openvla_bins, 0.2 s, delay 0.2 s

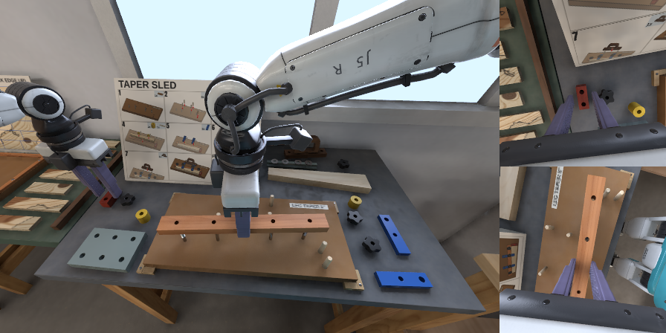R -12 114 385, 0 74 67, 2 67 -74, 31. L -396 70 525, 0 74 67, 99 7 -8, 42. Base. Camera 440, 0 -74 -67

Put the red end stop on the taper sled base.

128 128 129 128 128 128 1 128 129 129 128 128 128 83 128 128 128
